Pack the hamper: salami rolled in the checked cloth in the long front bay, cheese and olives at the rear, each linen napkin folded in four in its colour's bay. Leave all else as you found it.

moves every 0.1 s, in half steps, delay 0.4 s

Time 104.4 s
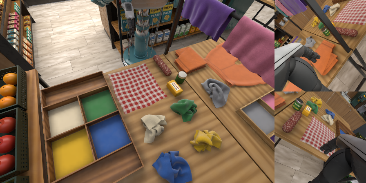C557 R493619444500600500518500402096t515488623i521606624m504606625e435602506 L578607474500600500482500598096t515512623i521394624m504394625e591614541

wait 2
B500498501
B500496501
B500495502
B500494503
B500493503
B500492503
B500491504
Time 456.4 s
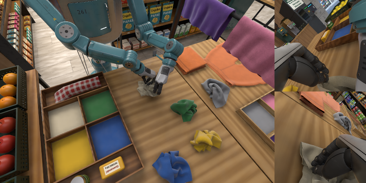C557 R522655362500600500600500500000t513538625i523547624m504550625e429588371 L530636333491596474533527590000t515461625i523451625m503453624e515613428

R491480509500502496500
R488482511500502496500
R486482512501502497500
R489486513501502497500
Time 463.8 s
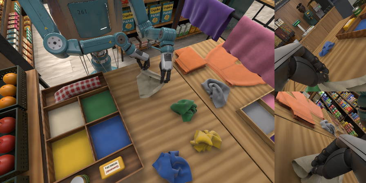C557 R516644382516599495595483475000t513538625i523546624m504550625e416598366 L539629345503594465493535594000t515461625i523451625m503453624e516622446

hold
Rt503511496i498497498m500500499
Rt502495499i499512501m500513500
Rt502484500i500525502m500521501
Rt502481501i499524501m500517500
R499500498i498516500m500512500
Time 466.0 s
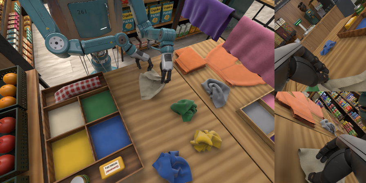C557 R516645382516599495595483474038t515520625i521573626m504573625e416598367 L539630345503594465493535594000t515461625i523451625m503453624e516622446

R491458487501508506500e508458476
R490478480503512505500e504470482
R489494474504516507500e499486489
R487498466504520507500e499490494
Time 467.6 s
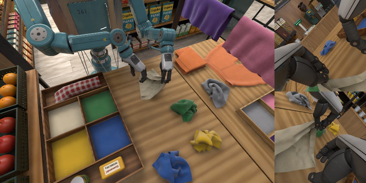C557 R505632351501600500578499437038t515520625i521573626m504573625e412582355 L539630345503594465493535593000t515461625i523451625m503453624e516621446

R505504493500502500500t500495500i500505500m500504500
R512510485500506500500m500505500
R520516478500510500500
R525522474498512501500e532492515
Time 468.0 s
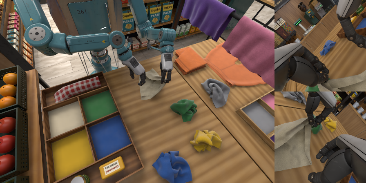C557 R504632349500600500576500436038t515520625i521573626m504573625e412582355 L539630345503594465493535594000t515461625i523451625m503453624e516621446

R526526473498514501500e535484516
R525524474499514498500e534490518
R520526478499514498500
R516530483500514500500
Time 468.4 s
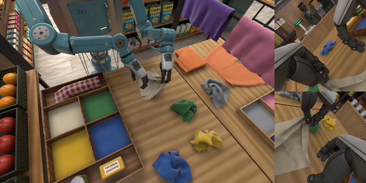C557 R508635344500600500572500431047t515516625i521578626m504578626e417582357 L539630345503594465493535594000t515461625i523451625m503453624e516622446

R513532486500514500500
R511532490499512498500
R508534494497508499500
R505536497500506500500
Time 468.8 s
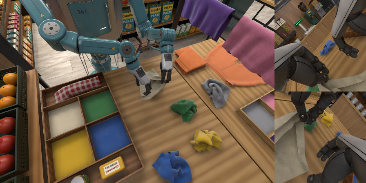C557 R512640340500600500565500424047t515516625i521578626m504578626e423581361 L539630345503594465493535593000t515461625i523451625m503453624e516621446

R504538498500504500500
R504540498
R503534501500502500500
R500524500
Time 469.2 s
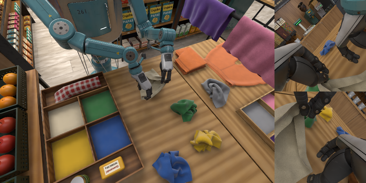C557 R515649338500600500559500419047t515516625i521578626m504578626e429584368 L539630345503594465493535594000t515461625i523451625m503453624e516622446

R500514500
hold
hold
hold
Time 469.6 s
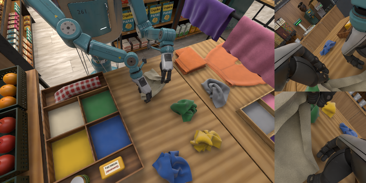C557 R515655338500600500558500418047t515516625i521578626m504578626e432586372 L539630345503594465493535594000t515461625i523451625m503453624e516622446

hold
Rt500505500i500496500m500497500
Rt500507500i500494500m500495500
Ri500494500m500495500
Rt500505500i500494500m500495500
Rt500505500i500494500m500495500
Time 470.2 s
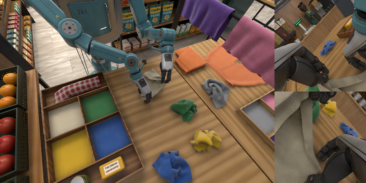C557 R515656338500600500558500418047t515516625i521578626m504578626e432586374 L539630345503594465493535594000t515461625i523451625m503453624e516622446

Rt500505500i500494500m500495500
Rt500505500i500494500m500495500
Rt500505500i500494500m500495500
Rt500505500i500493500m500495500
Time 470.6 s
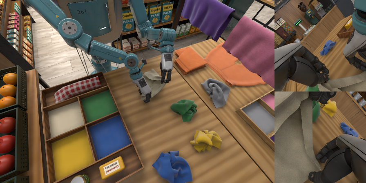C557 R515656338500600500558500418033t515523625i521570626m504572626e432586374 L539630345503594465493535594000t515461625i523451625m503453624e516622446

Rt500505500i500493500m500494500
Rt500505500i500493500m500494500
Rt500505500i500493500m500494500
Rt500506499i500493499m500494499
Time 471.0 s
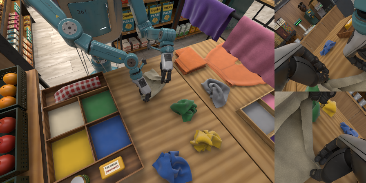C557 R515656338500600500558500418018t515530625i521561626m504565626e432586374 L539630345503594465493535594000t515461625i523451625m503453624e516622446

Rt500506499i500492498m500494499
Rt500505500m500495500
Rt500504500m500496500
Rt500506500i500496499m500495500
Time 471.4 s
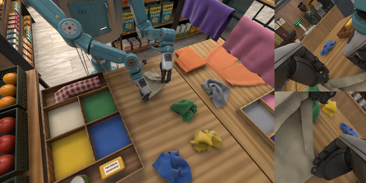C557 R515656338500600500558500418006t515535625i521554626m504558626e432586374 L539630345503594465493535594000t515461625i523451625m503453624e516622446

Rt500508499m500495500
Rt500508499m500495500
Rt501510497i499493498m500498499
Rt502518494i498488495m500496497
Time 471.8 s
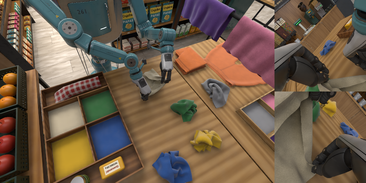C557 R515656338500600500558500418000t515538625i521551626m504551625e432586374 L539630345503594465493535594000t515461625i523451625m503453624e516622446

Rt502523491i498484493m501494496
hold
hold
Rm500494497
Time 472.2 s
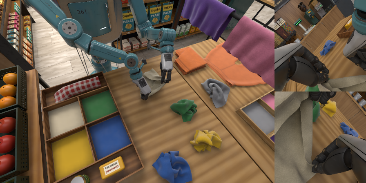C557 R515656338500600500558500418000t515540626i522551626m504549626e432586374 L539630345503594465493535594000t515461625i523451625m503453624e516622446

R500502500500502500500
hold
hold
hold
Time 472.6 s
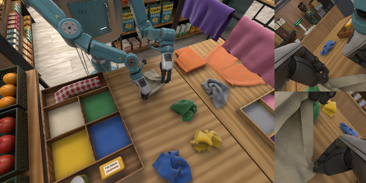C557 R515656338500600500558500418000t512540625i517550625m505549625e432586374 L539630345503594465493535593000t515461625i523451625m503453624e516622446

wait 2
R496494500497498499500
R491484500496496497500
R487474500495494496500
R483468502495492496500
R479464504495492496500e456490455
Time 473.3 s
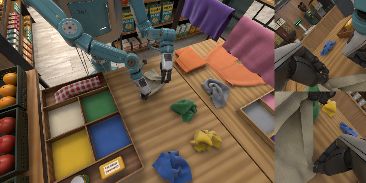C557 R515656338500600500557500418000t512540625i517550625m504549625e432587373 L539630345503594465493535593000t515461625i523451625m503453624e516622446

R479466504495494496500
R484472504495494496500
R488480504496496497500
R494490501
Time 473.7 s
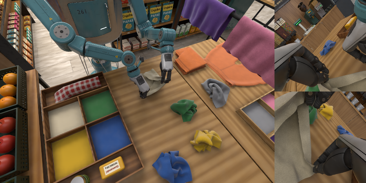C557 R512650338503600496561495421000t512540625i517550625m504549625e423586364 L539630345503594465493535593000t515461625i523451625m503453624e516622446

hold
hold
hold
R494490497499498498500 L498492501503498501500
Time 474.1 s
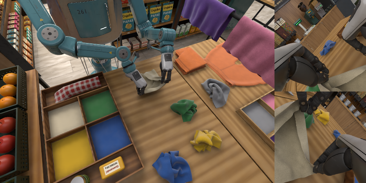C557 R509645339506600493563491423000t512540625i517550625m504549625e418585360 L539630345503594465493535593000t515461625i523451625m503453624e516621446

R487478493496496497500 L496482502
R478464489495496496500 L496472500505500502500
R473456487495496494500 L496466500509500500500
R470452486493494495500 L494464501509500500500
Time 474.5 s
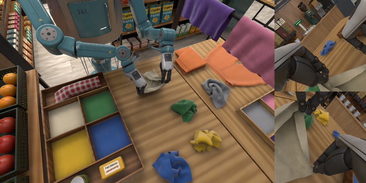C557 R508644338506600493564490424000t512540625i517549625m504549625e417585359 L539629346503594466492534594000t515461625i523451625m503453624e516621446

R473452487493494495500e460476471 L495462503507500501500
R476450488493496495500 L497462504507498501500
R476452488495496494500 L498462501m501505498
R479450486495494494500 L500462500503500501500
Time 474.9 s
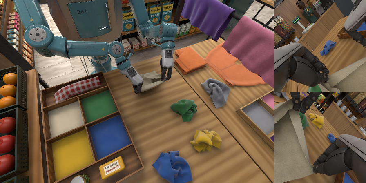C557 R503635336511599488566484427000t512540625i517549625m504549625e409582353 L537622346503596471492529595000t515461625i523451625m503453624e518619442

R482450487493494495500 L501462502
R485448488 L502462504
R486448490497500499500e484468486 L502462504e504488482
R487448489 L502462504
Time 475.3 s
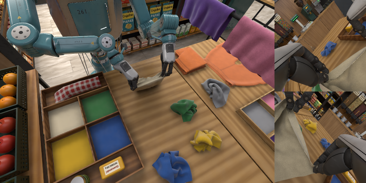C557 R499626333515598485567478429000t512540625i517549625m504549625e403579349 L537616346502597474491526596000t515461625i523451625m504452625e520617439

R486448487500500500500 L503462501
R489446488 L504462503
R492444489 L504462503i496514494
R493444490 L501462502
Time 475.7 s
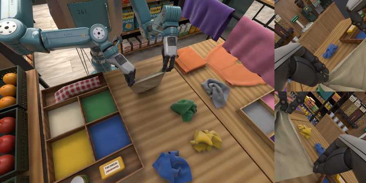C557 R496613331518597482568474432000t512540625i517549625m504549625e397572345 L536606347502597474492526596000t515461625i523451625m504451626e522613434

R494446489e495464494 L501462502
R496456493 L501470502
R497466495 L503480501i493511495
R498482496 L503490501
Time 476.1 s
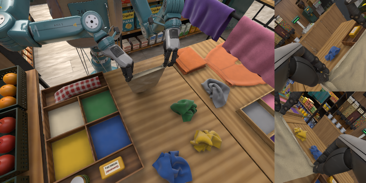C557 R494601328518597482568474432000t512540625i517549625m504549625e395566344 L536598347502597474491526596000t516461625i526453625m504452625e524610430

Li496513494
L503500501i501515493
hold
hold
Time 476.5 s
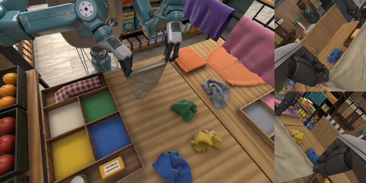C557 R494593327519597482568474432000t512540625i517549625m504549625e395561343 L536593347502597474492526596000t513461624i518451625m504451626e525607428

hold
hold
hold
hold
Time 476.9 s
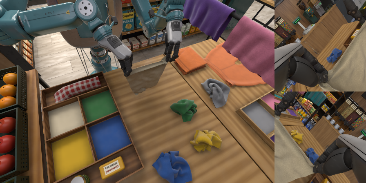C557 R494593327518597482568474432000t512540625i517549625m504549625e395561343 L536593347502597474491526596000t514462625i520452625m504451626e525607428

hold
hold
hold
hold
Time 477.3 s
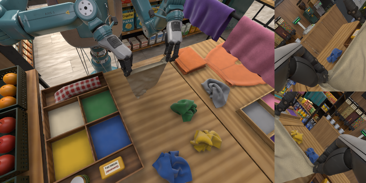C557 R494593327518597482568474432000t512540625i517549625m504549625e395561343 L536593347502597474491526596000t514462625i520452625m504451626e525607428

hold
hold
hold
hold
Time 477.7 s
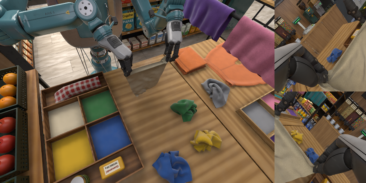C557 R494593327518597482568474432000t512540625i517549625m504549625e395561343 L536593347502597474491526596000t514462625i520452625m504451626e525607428

hold
hold
hold
hold
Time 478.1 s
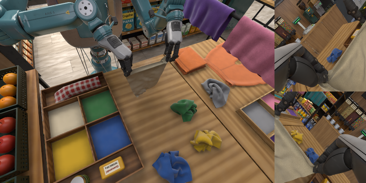C557 R494593327518597482568474432000t512540625i517549625m504549625e395561343 L536593347502597474491526596000t514462625i520452625m504451626e525607428

hold
hold
hold
hold
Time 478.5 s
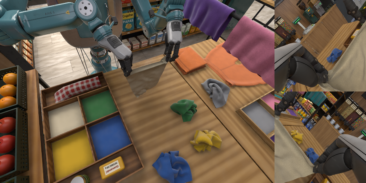C557 R494593327518597482568474432000t512540625i517549625m504549625e395561343 L536593347502597474491526596000t514462625i520452625m504451626e525607428

hold
hold
hold
hold
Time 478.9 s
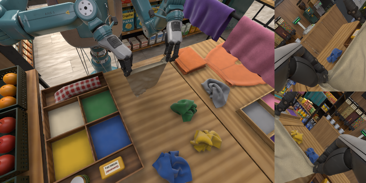C557 R494593327518597482568474432000t512540625i517549625m504549625e395561343 L536593347502597474491526596000t514462625i520452625m504451626e525607428

hold
hold
hold
hold
